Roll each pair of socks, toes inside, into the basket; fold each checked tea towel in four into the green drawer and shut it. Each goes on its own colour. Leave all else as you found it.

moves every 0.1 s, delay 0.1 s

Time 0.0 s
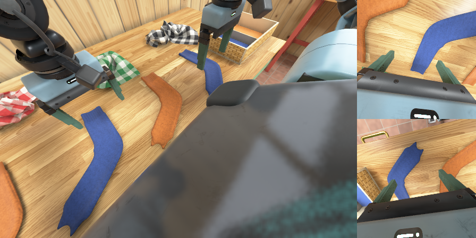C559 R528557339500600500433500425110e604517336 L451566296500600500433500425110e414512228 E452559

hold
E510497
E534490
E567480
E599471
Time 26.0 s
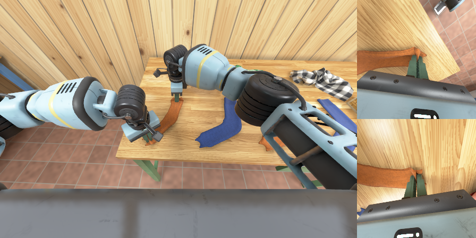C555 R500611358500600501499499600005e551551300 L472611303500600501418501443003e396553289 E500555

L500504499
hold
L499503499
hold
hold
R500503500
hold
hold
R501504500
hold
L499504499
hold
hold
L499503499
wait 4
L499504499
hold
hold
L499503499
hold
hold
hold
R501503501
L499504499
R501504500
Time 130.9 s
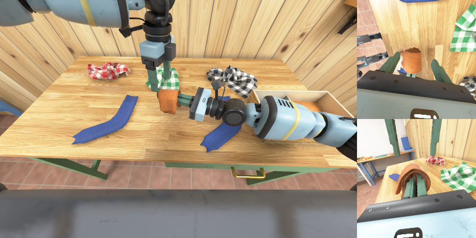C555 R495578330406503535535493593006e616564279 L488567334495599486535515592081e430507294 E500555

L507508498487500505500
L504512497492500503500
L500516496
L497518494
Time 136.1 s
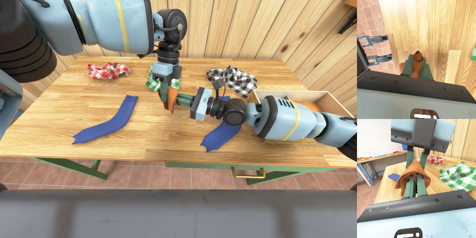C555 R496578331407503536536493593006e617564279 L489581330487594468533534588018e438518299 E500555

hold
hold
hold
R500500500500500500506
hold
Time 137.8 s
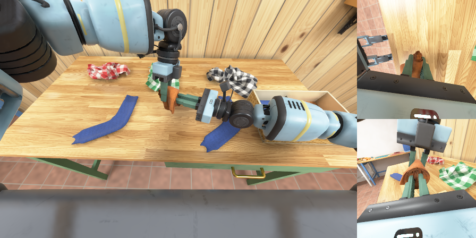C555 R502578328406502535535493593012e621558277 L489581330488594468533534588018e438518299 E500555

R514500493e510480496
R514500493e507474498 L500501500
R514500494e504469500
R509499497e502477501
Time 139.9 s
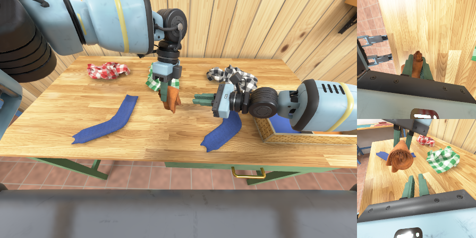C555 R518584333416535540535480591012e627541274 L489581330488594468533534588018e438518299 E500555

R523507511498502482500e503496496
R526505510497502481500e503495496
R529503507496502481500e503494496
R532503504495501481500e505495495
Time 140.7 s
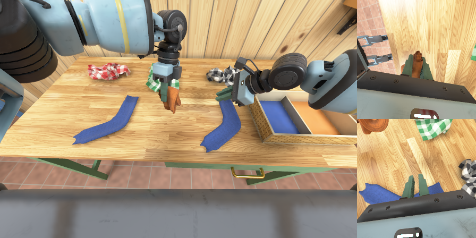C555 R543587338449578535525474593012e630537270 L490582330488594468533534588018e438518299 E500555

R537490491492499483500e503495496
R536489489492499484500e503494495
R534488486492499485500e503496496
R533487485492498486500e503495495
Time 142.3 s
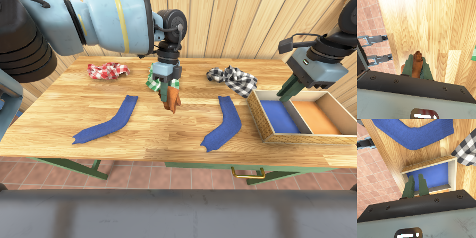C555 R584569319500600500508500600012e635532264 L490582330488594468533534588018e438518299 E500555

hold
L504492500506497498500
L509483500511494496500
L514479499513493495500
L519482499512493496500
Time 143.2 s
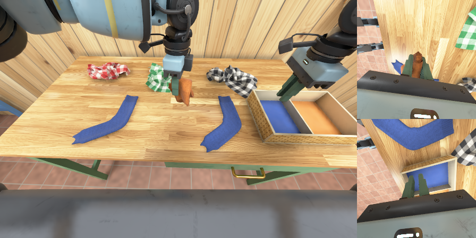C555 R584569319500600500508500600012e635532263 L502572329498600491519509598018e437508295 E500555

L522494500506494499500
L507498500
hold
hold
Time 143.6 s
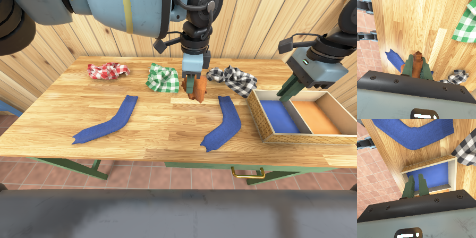C555 R584569319500600500508500600012e634532264 L511569329500600500510500599017e444505294 E500555

hold
hold
B500499500
B500497500
B500494500
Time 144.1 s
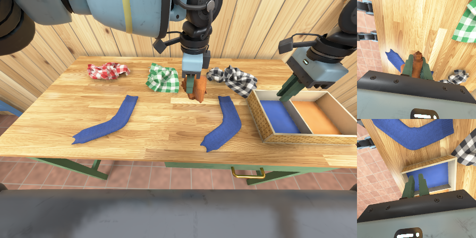C555 R584568319500600500508500600012e635532263 L511569329500600500510500599017e444505294 E500555

B500491500
B500488500
B500485500
B500483500
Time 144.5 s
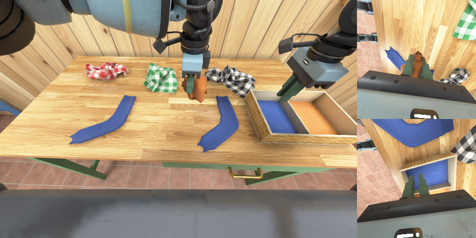C555 R584568319500600500508500600012e635532263 L511569329500600500511500599017e444505294 E500555

B500481500
B500478500
B500476500
B500474500
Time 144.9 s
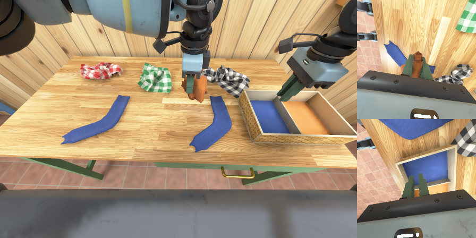C555 R584568319500600500508500600012e635532263 L511569329500600500511500599017e444505294 E500555

B500472500
B500469500
B500468500
B500466500
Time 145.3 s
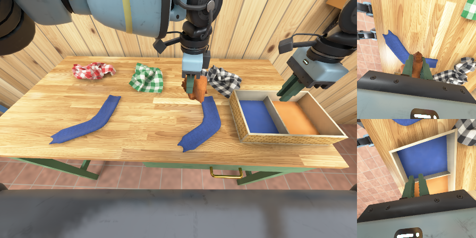C555 R584568319500600500508500600012e635532263 L511569329500600500511500599017e444505294 E500555

B500465500
B500464500
B500463500
B500462500
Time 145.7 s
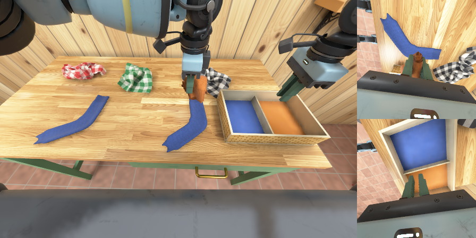C555 R584568319500600500508500600012e635532263 L511569329500600500511500599017e444505294 E500555

B500461500
B500461500
B500460500
B500460500
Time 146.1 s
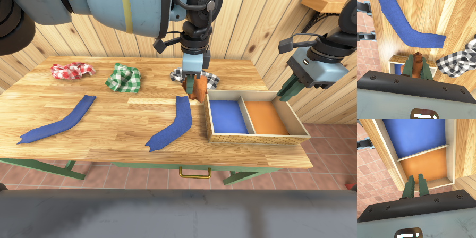C555 R584569319500600500508500600012e635532263 L511569329500600500511500599017e443505294 E500555

B500460500
B500461500
B500461500
B500462500
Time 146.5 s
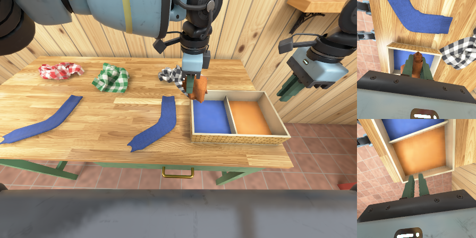C555 R584569319500600500508500600012e635532263 L511569329500600500511500599017e443505294 E500555

B500463500
B500464500
B500466500
B500467500
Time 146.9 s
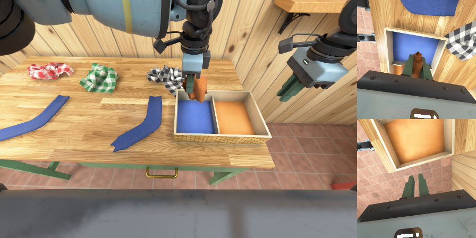C555 R584569319500600500508500600012e635532264 L511569329500600500511500599017e443505294 E500555

B500468500
B500470500
B500472500
B500473500
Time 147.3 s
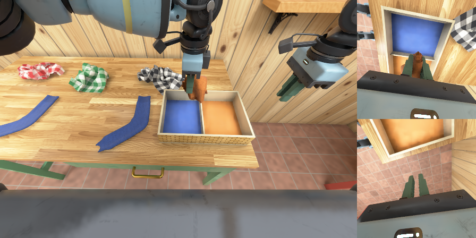C555 R584569319500600500508500600012e634532263 L511569329500600500511500599017e443505294 E500555

B500476500
B500478500
B500481500
B500483500
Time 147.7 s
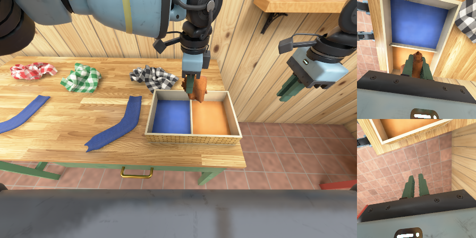C555 R584569319500600500508500600012e634532264 L511569329500600500510500599017e443505294 E500555

B500486500
B500489500
B500492500
B500494500
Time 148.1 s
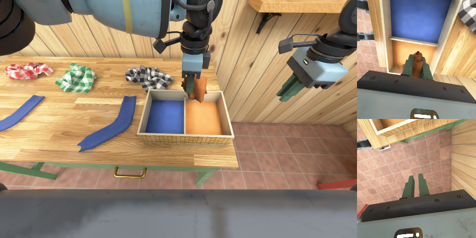C555 R584569319500600500508500600012e634532264 L511569329500600500511500599017e443505294 E500555

hold
hold
hold
hold
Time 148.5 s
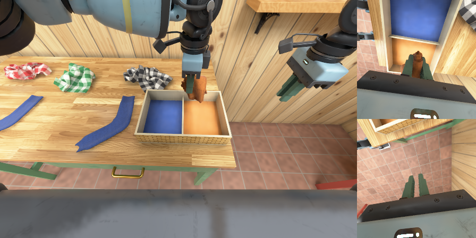C555 R584569319500600500508500600012e634532264 L511569329500600500510500599017e443505294 E500555

Le497507503
Le495515507
Le495519508
Le496519507
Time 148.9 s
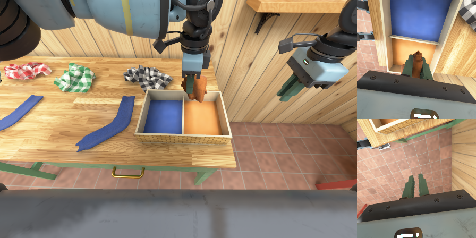C555 R584569319500600500508500600012e634532264 L511569329500600500511500599017e442508295 E500555

L502504501502500500500e498518506
L509513505506499500500e504513504
L515523508509498499500
L518527508510498499500
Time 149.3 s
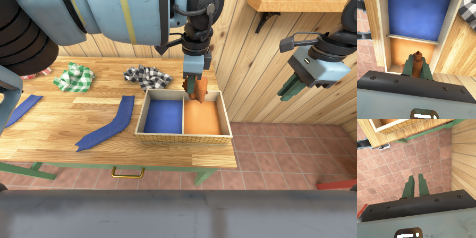C555 R584568319500600500508500600012e635531263 L513571330500600504510496599017e442515298 E500555

L517528508511498499500
L514526506510498499500
L509525505509499499500
L505523504508499499500
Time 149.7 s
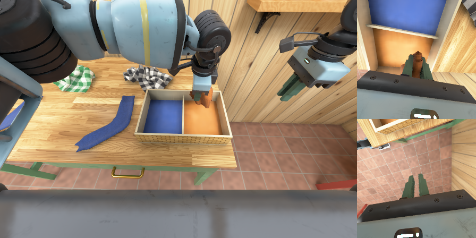C555 R584568319500600500508500600012e634531263 L520583333501598518507482598017e447519298 E500555

L502522503507499499500e499512503
L501522502506500499500e497521505
L501521501506500500500e492546507
L499519501506499500500e491563506
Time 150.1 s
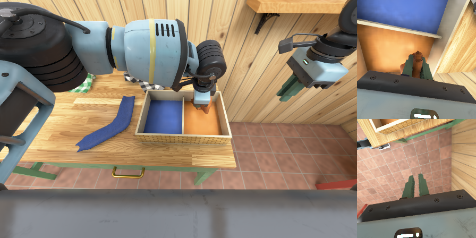C555 R584568319500600501508499600012e635532264 L522593335502596528506472596017e447525300 E500555

L499514501505498499500e493552501
L499512498503499500500e497533499
L500510494e499522498
L500507493e499519498
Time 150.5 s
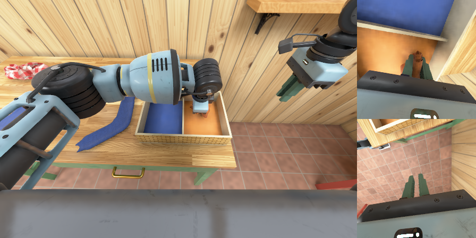C555 R584569319500600500508500600012e635532263 L521600334502594534505466594017e445546301 E500555

L500504493e499517498
L500504492e499516498
L500502492e500514497
L500503493e500514497
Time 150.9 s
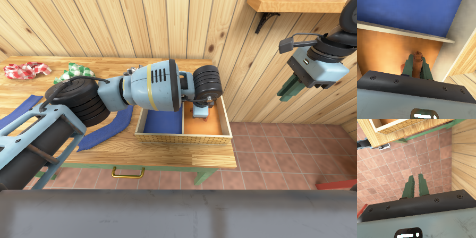C555 R584568319500600500508500600012e635532263 L521602331502594534505466594017e444554300 E500555

L500504493e500513497
L500504493e500512497
L500501494e499509498
hold
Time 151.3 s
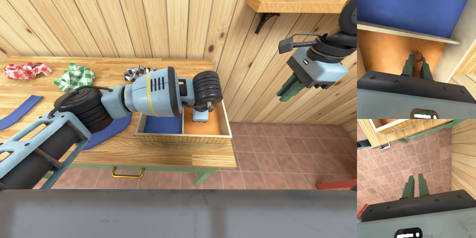C555 R584569319500600500508500600012e635532263 L521604328501594534505466594017e444560299 E500555

hold
hold
hold
L500500500500500500514
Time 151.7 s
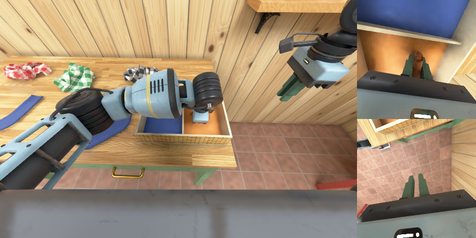C555 R584568319500600500508500600012e635532263 L521604327501594534505466594017e444561299 E500555

hold
L500500500501500500493
L500500499
hold
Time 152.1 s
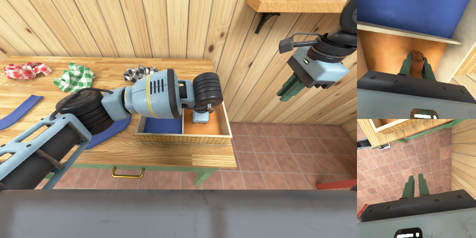C555 R584568319500600500508500600012e635532263 L521604327501594535505465594023e444561299 E500555

hold
L500500500499500500506
hold
hold
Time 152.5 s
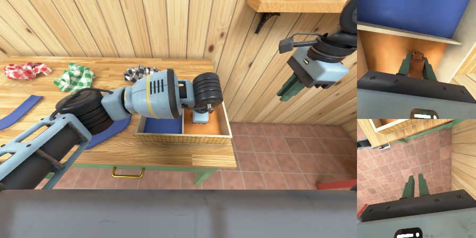C555 R584568319500600500508500600012e635532263 L521604327501594534505466594030e444561299 E500555

hold
L500500500500500500505
hold
L500500501500500500505
hold
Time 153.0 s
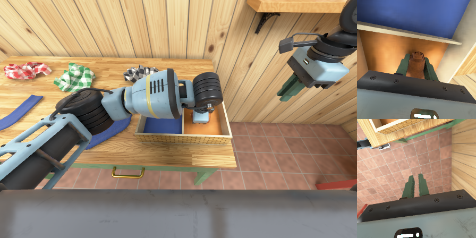C555 R584568319500600500508500600012e635532263 L521604327501594534505466594035e444561299 E500555

L500499500500500500507
hold
L500499500501500500506
hold
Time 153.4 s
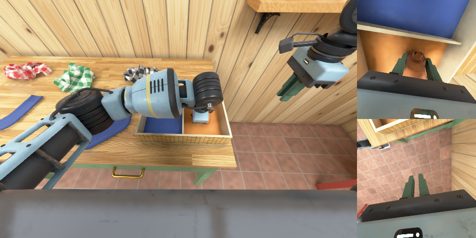C555 R584568319500600500508500600012e635532263 L521604327501594534505466594047e444561299 E500555

L500499500500500500506
L501499500
L501499500500500500507
hold
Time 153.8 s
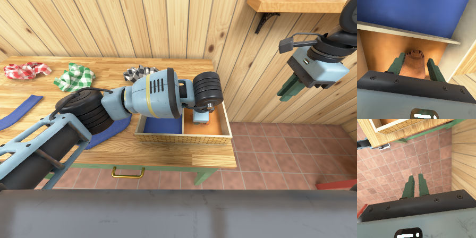C555 R584568319500600500508500600012e635532263 L521603327501594534505466594059e444560299 E500555

L500499500500500500506
L499499500
hold
hold
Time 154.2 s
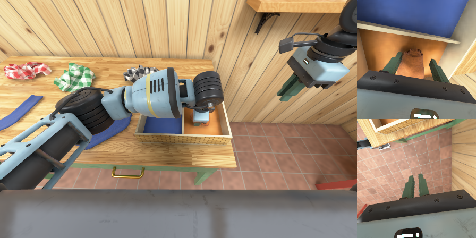C555 R584568319500600500508500600012e635532263 L521603327501594534505466594072e444560299 E500555

hold
hold
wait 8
L500498499500500500508
L500496499500500500516
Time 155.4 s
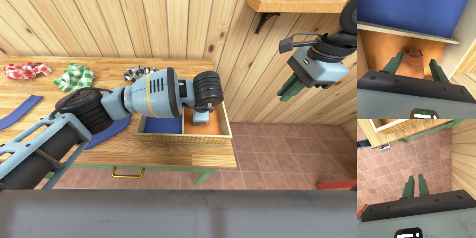C555 R584568319500600500508500600012e635532263 L521603327501594534505466594072e444560299 E500555

L500494499
L500493499499500500500
L501491498497500500500
L501488496496501500500
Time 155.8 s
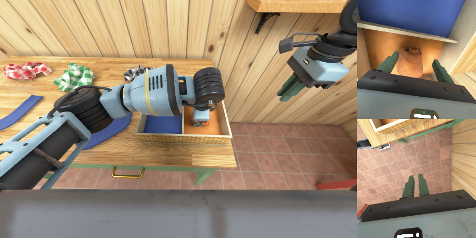C555 R584568319500600500508500600012e635532263 L521600327501594533505467594088e444559299 E500555

L501485495495502500500
L500484495494502500500
L498483496494501500500
L495483495494501501500
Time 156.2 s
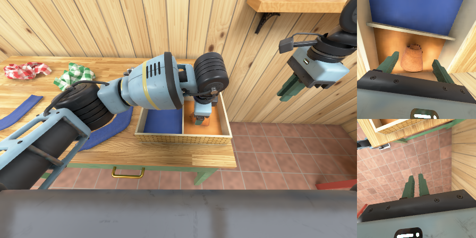C555 R584568319500600500508500600012e635532263 L521593325502597526507474596088e445557300 E500555

L490482495494505501500
L484481497494508501500
L478481498493510502500e481482503
L475482498492512502500e476473503
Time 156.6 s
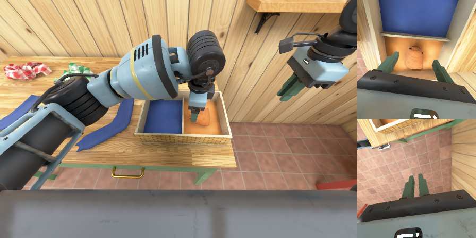C555 R584568319500600500508500600012e635532263 L516585323503599517516483597088e442553300 E500555

L473483498493512502500e473469502
L472484497493512502500e473470500
L472483498492512502500e475470498
L473483499493512502500e477471496
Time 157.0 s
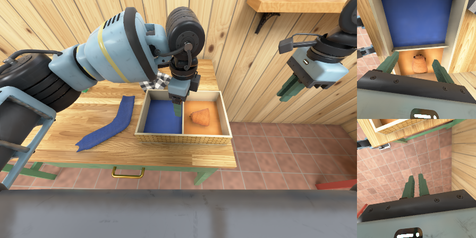C555 R584568319500600500508500600012e635532263 L504578322502600506534494594088e431541301 E500555

L483490499496507501500e487483497
hold
L500501500
hold
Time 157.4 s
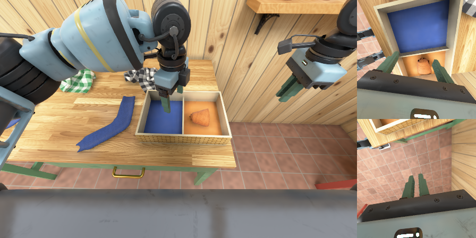C555 R584569319500600500508500600012e635532264 L498575322501600500542499591088e425534300 E500555

hold
hold
B500501500
B500504500
B500508500
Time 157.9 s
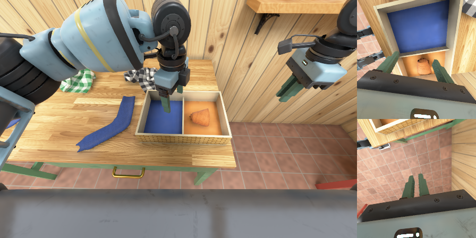C555 R584569319500600500508500600012e635532264 L498575322500600500542499591088e425534300 E500555

B500513500
B500518500
B500522500
B500525501
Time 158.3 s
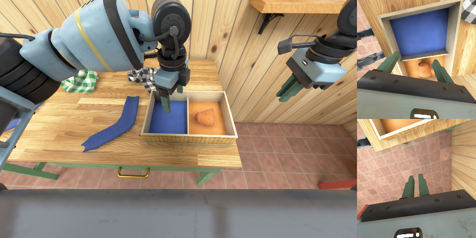C555 R584569319500600500508500600012e636532264 L498575322500600500542499591088e426534300 E500555

B500529501
B500532500
B500533500
B500535501
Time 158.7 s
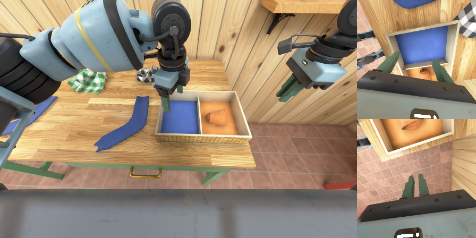C555 R584569319500600500508500600012e636532264 L498575322500600500542499591088e427534300 E500555

B500536501
B500538500
B500538500
B500537501
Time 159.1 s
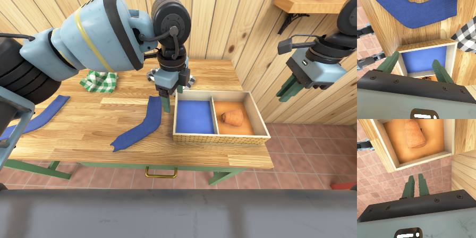C555 R584569319500600500508500600012e637532264 L498575322500600500542499591088e427534300 E500555

B500535501
B500534500
B500532500
B500530501
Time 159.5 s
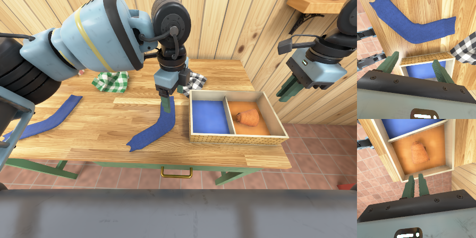C555 R584569319500600500508500600012e636532264 L498575322500600500542499591088e427534300 E500555

B500527501
B500523500
B500519500
B500515500
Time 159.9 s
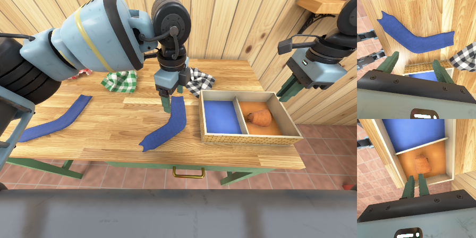C555 R584569319500600500508500600012e636532263 L498575322501600500542499591088e426534300 E500555

B500511500
B500507500
hold
hold
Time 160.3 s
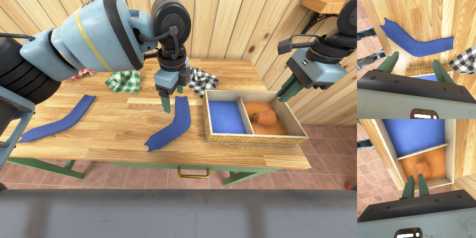C555 R584569319500600500508500600012e635532264 L498575322501600500542499591088e425534300 E500555

hold
hold
hold
R484504508500499500500 L496503495500504500494
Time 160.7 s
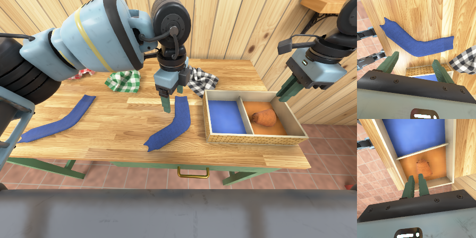C555 R584569319500600500508500600012e635532264 L498575322500600500542499591088e425534300 E500555

R469508516500498500505 L492507491500507500488
R461508519500498500500 L488508490500508500500
R459506518500498500500 L488507490500508500494
R458505517500498500500 L489507489500509500500
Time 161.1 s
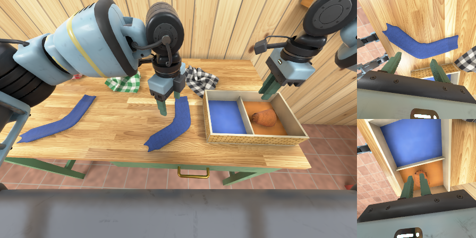C555 R571572325500600500506500600017e628532272 L495578318501600501551499586070e421535299 E500555

R458505517500498500505e469496528 L488507489500509500494
R459507516501498500500 L488508490500508500500
R462508516501497500500 L490508490500508500495
R463508518 L491509490499509501500
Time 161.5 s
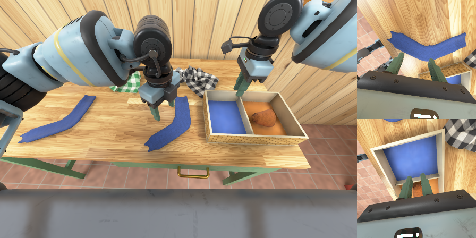C555 R553575333500600500502500600022e615532285 L490581314501600501561499579059e415538298 E500555

R461507520500498500505 L491508490499509501494
R461507521500497500500 L490508490500508500500
R461507520e461499517 L490508490500508500494
R461507519501498500500 L490508490500508500500
